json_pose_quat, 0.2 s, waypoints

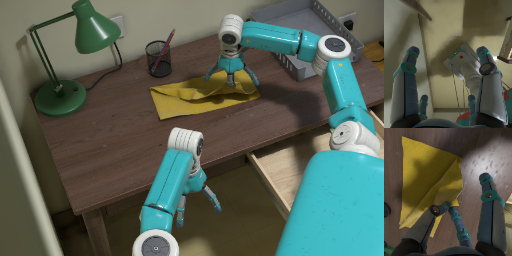R 482 -559 864, 4 -10 -99, -19 98 -11, 0, tips 0 -3 125, 77 0 121, 0 9 126, -77 0 121. L 415 -55 904, 0 0 -100, 0 -100 0, 126, tips 0 73 123, 73 0 123, 0 -73 123, -73 0 123. Camera -19 838 2197, 29 -63 -72, -93 -37 -6
{"right": {"position": [0.482, -0.559, 0.864], "rotation": [0.014, -0.099, 0.994, -0.052], "gripper": 0.000, "thumb": [0.000, -0.003, 0.125], "index": [0.077, 0.000, 0.121], "middle": [0.000, 0.009, 0.126], "ring": [-0.077, 0.000, 0.121]}, "left": {"position": [0.415, -0.055, 0.904], "rotation": [0.000, -1.000, 0.000, 0.001], "gripper": 0.126, "thumb": [0.000, 0.073, 0.123], "index": [0.073, 0.000, 0.123], "middle": [0.000, -0.073, 0.123], "ring": [-0.073, 0.000, 0.123]}}

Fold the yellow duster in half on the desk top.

{"right": {"position": [0.491, -0.591, 0.875], "rotation": [0.020, -0.146, 0.987, -0.070], "thumb": [0.000, 0.010, 0.117], "index": [0.076, 0.000, 0.122], "middle": [0.000, -0.011, 0.113], "ring": [-0.076, 0.000, 0.121]}}
